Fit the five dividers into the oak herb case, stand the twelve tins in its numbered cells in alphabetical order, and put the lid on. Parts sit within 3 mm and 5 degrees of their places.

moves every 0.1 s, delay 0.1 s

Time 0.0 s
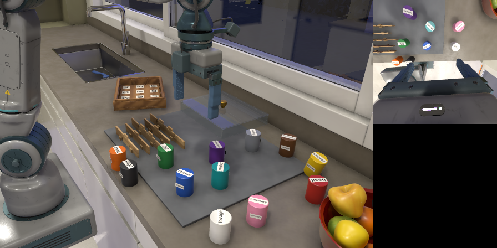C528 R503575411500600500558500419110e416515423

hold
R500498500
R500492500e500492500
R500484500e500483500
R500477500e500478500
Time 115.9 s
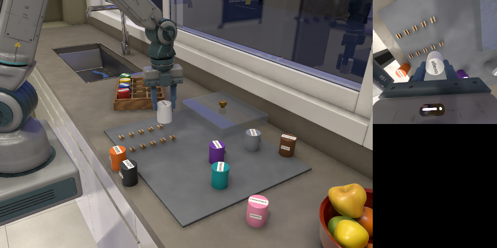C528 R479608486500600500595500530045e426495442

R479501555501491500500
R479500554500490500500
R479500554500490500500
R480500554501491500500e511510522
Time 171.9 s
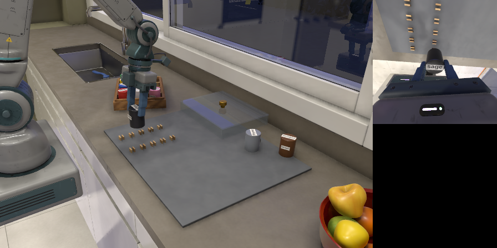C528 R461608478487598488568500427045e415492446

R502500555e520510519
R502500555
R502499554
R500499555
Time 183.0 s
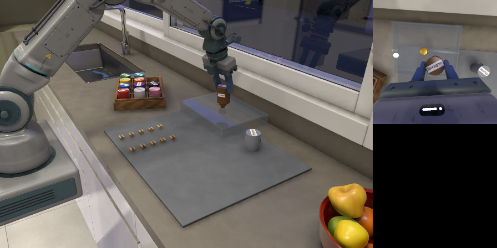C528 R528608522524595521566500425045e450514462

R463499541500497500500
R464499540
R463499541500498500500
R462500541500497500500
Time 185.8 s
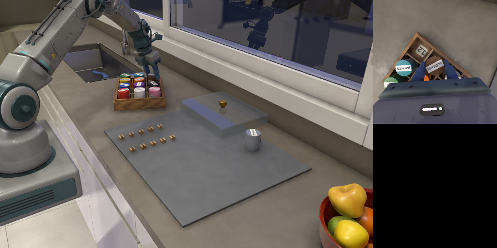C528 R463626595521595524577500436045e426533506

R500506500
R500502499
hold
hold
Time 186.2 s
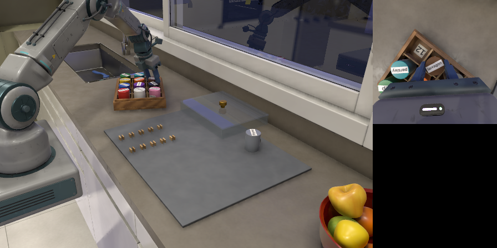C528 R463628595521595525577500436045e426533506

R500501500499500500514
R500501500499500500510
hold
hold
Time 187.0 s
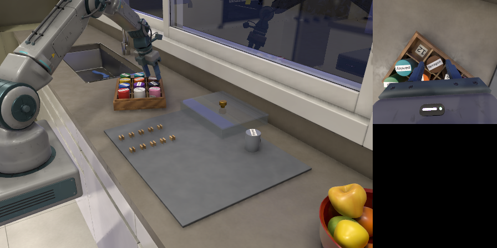C528 R464620593521595524577499436055e426529503

R529484462500500501505
R534493456
R534498454500500500500
R534499454
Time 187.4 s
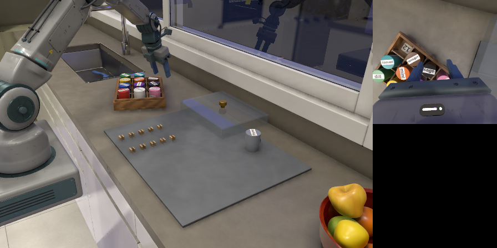C528 R477616576520595524577500436060e432519491

R533499454
R533500453
R534500453500500500504
R534499454
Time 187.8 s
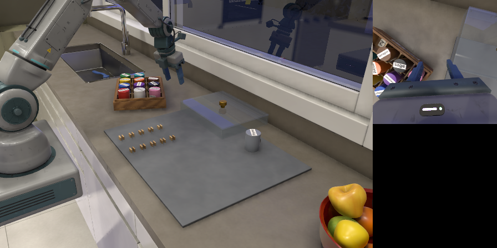C528 R491615556520595524577500436064e438514478

R534500454
R534500453
R534500453
R534499454
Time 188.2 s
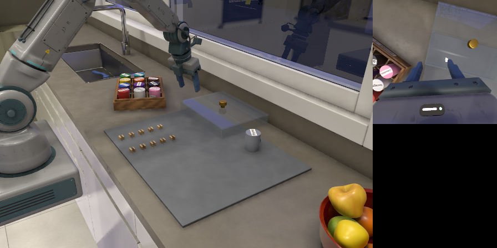C528 R506615536521595524577500436064e445512466

R534500455500500500504
R535500455
R535500454e518505470
R534501454
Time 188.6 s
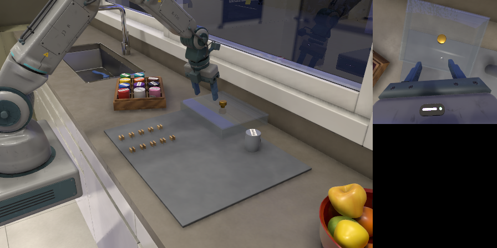C528 R520615517520595524577500436068e451513454

R534501453
R534499454
R534499454
R535499454
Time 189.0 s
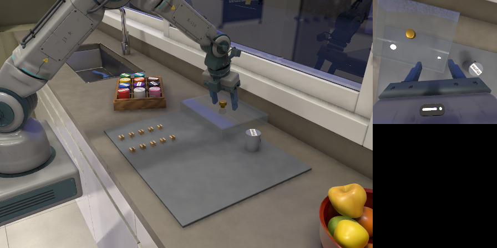C528 R535615497520595525577500436068e458516442

R534502455500500500505
R531505457
R526508464499500500496
R520508473
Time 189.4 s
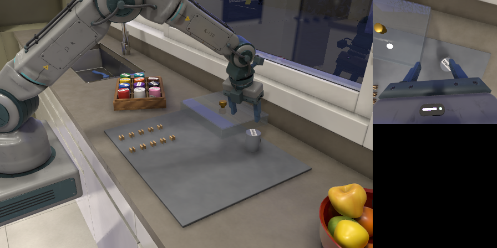C528 R548617479520595524577500436069e464522433

R513506484500501500500
hold
R501500499
hold
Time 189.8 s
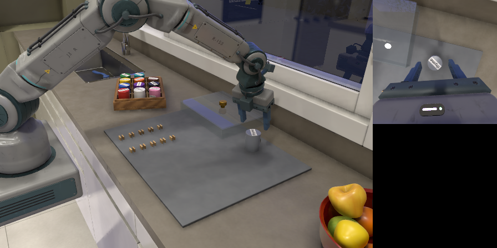C528 R551618475520595524577500436069e466525431

hold
hold
hold
R499513499
R499525498500500500490
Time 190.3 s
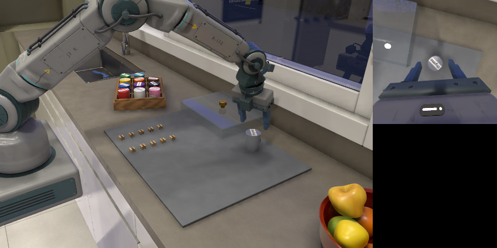C528 R551620475520595524577500436069e466525431

R499528499
R499521500
R499512500
hold
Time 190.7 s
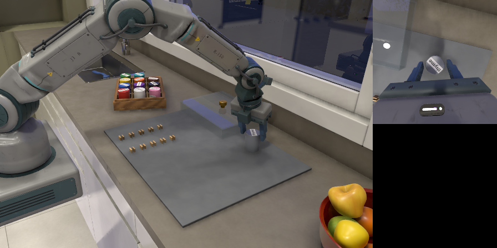C528 R551629474520595524577500436059e469529431

hold
R500499500500500500476
hold
hold
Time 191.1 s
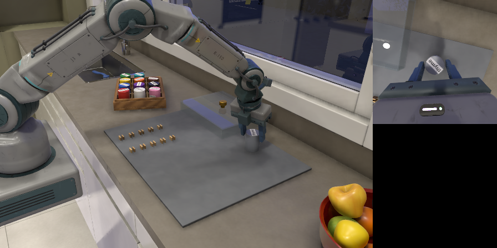C528 R551630474520595524577500436045e469529431

hold
R500498500
R500489500
R500479500
R499471500
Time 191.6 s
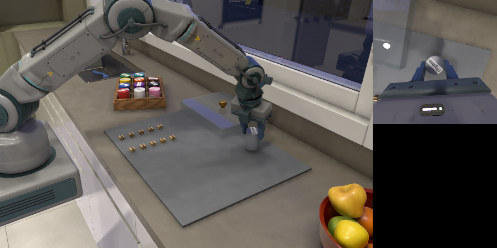C528 R551625474520595524577500436045e468527431

R499470500
R500480501
hold
hold
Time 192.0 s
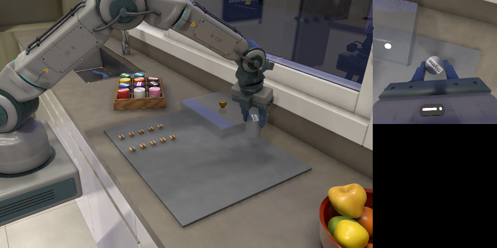C528 R551617474520595524577500436045e465523431

hold
R497483503
R493469509
R483473524
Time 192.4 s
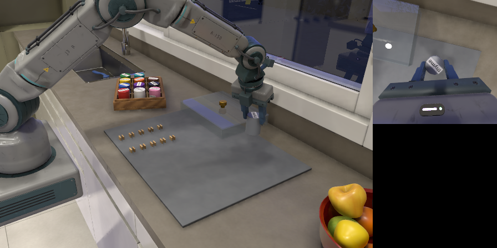C528 R550611476520595524577500436045e462520432

R474488538
R470497546
R469499547
R468499547
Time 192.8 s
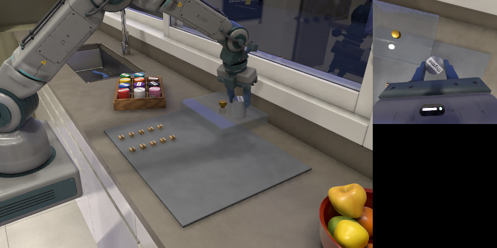C528 R538607494520595524577500436045e456514441

R468499547
R468500547e489494522
R468500547
R468500547
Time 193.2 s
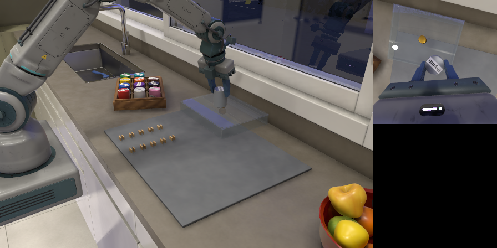C528 R524607514520595524577500436045e451512451

R469500547
R469500548
R468500547
R467499547
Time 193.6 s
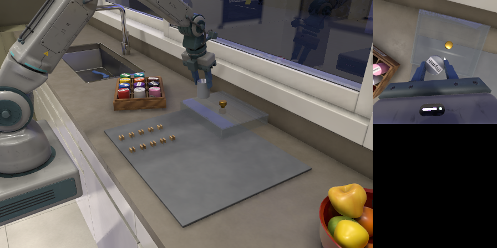C528 R511608534520595524577500436045e446511463

R468499547
R468500547
R468500547
R468499547
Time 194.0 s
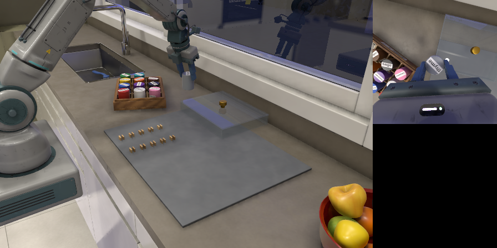C528 R497608555520595524577500436045e441514475

R469499547
R469501547
R469500547
R468500547
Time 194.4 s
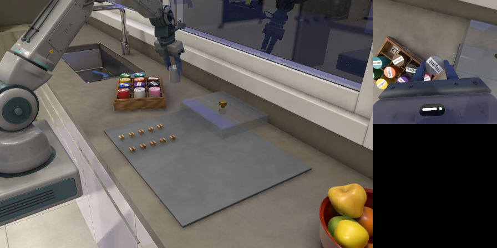C528 R484608575520595524577500436045e435519488

R468500547
R468500547
R469501547
R470503544
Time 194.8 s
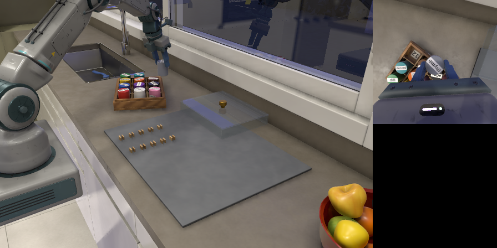C528 R470608595520595524577500436045e429529501

R473505540
R479506532501499499500
R485506523
R492503511
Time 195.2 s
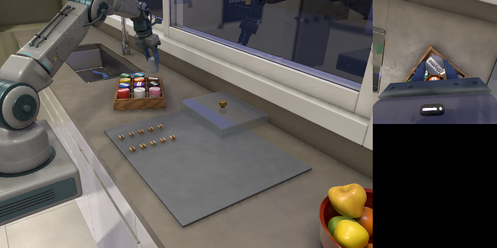C528 R461610609521595524577500436045e424540511

hold
hold
hold
R500500500
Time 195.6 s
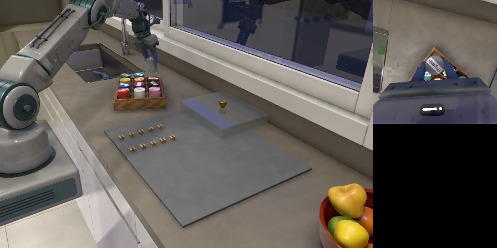C528 R460610610521595525577500436045e424541512

R500507500
R500520500
R501530500
R501531500
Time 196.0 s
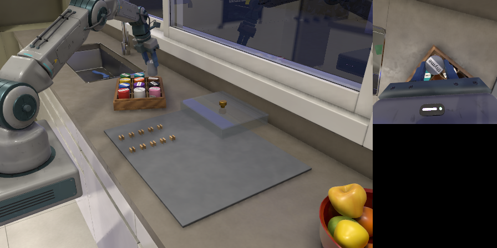C528 R460618610521595525577500436045e424543513

R500527499
R499522499e506509503
R500515500e504507502
R501509500e502505502
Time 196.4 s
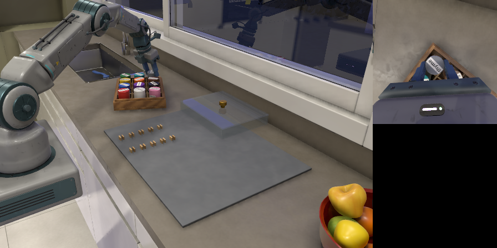C528 R460628610521595524577500436045e425547514

R500504500
hold
hold
R500501499499500500514
R500501499499500500510
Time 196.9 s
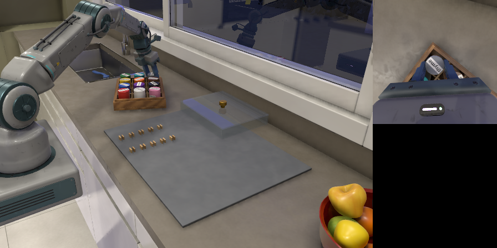C528 R460628610521595525577500436046e425548514

R500500500
hold
R500490500
R501474499
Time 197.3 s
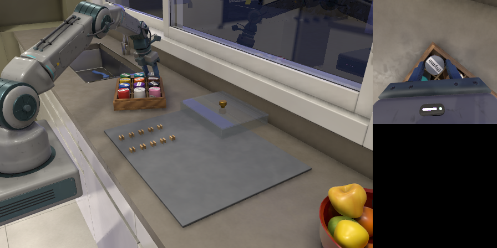C528 R460629610521595524577499436055e425548514

R508465491500501501500
R520470478499501502500
R531482467497500503500
R536492462496500503500
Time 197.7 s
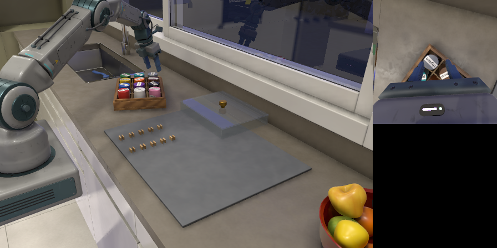C528 R466616604519595523577500436055e429539508

R537498460496500503500
R537499460496500503500
R538499460496500503500
R538499460496500503500
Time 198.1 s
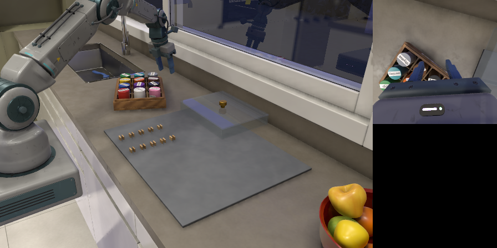C528 R482615587515597517577500436055e439534499

R537500460496500503500
R537500460496500503500
R537499460496500503500
R538498459497500503500
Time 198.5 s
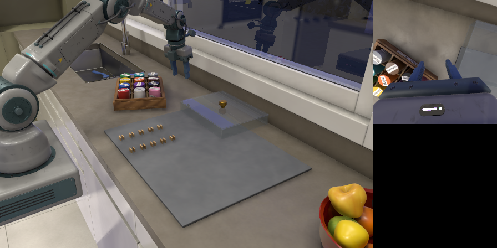C528 R497615570511599512577500436055e447532490

R538499459497500503500
R537499459496500503500
R537500460496500503500
R537500460496500503500
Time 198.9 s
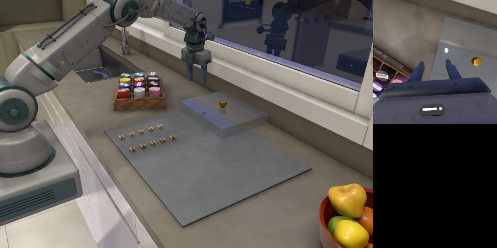C528 R513614553506600507577500436055e456534483

R536501460496500503500
R534505462496500503500
R528507469497500502500
R521508477498500501500
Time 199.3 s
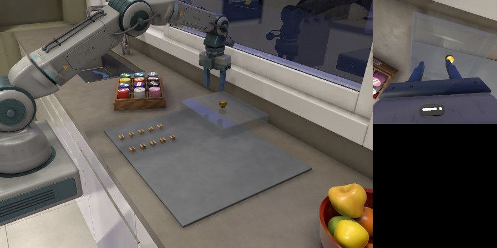C528 R528616536501600502577500436055e463541478

R513506486
R506503494499500500500
hold
hold
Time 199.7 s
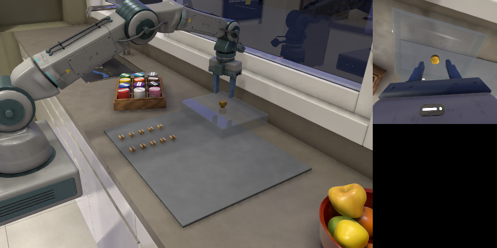C528 R533618531501600500577500436055e465543477

hold
R499513499500500500503
R498525499500500500485
R498527499e506508498
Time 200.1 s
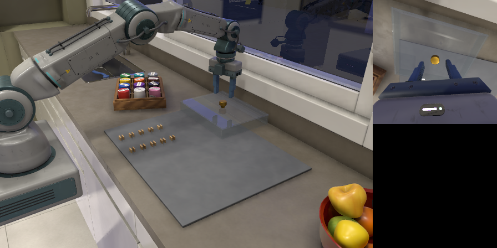C528 R532621531501600500577499436058e466544477

R499521500
R500511500
R500504500
hold
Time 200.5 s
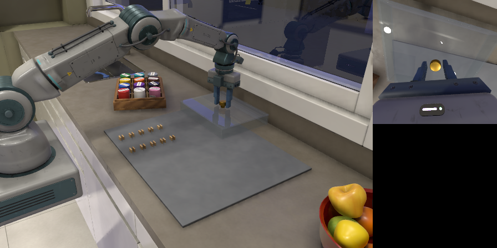C528 R532628531501600500577499436040e467546476

R500500500500500500476
R500499500
hold
hold
R500498500
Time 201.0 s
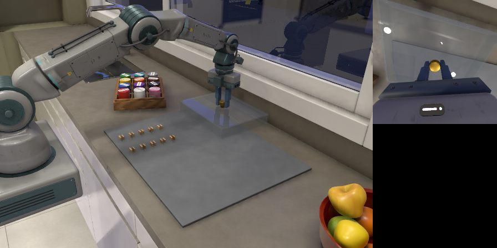C528 R532629531501600500577499436027e467546476

R500491500
R500483500
R500475500
R499473500
R500481500
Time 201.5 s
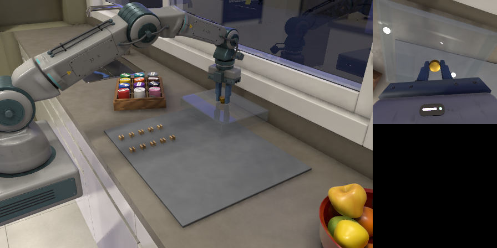C528 R532622531501600500577499436027e466543476

hold
hold
R500499500
R499495500
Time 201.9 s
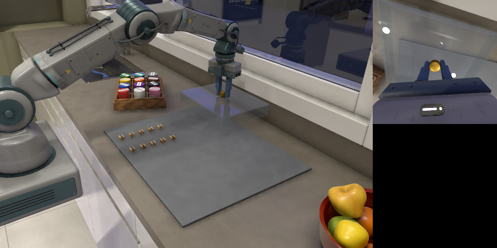C528 R532619531501600500577500436027e465543476

R498480501500501500500
R494466503
R479466512500503500500
R463477522500505500500
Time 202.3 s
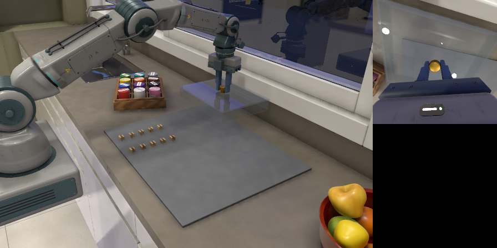C528 R531610532501600500576499435027e462538476

R454489529500506500500
R451495530500506500500
R452498529501506501500
R452498529501507501500
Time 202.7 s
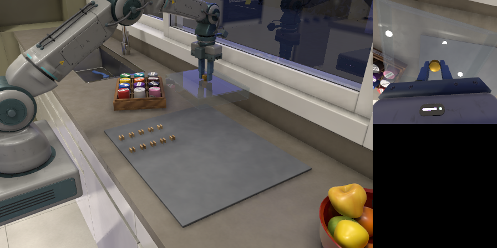C528 R511606544501600500570499428027e452528481

R452498530500507500500
R451498531500506500500
R451498531500506500500
R452498530500507500500
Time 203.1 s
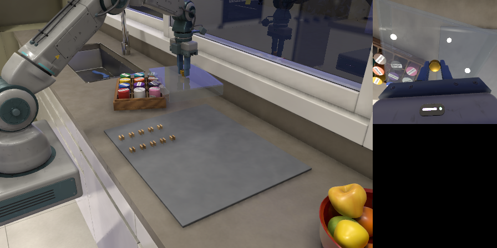C528 R491606557501600500562500422027e442524487

R452498530500507500500
R452499530500506501500
R452500530501506501500
R452501530501506500500
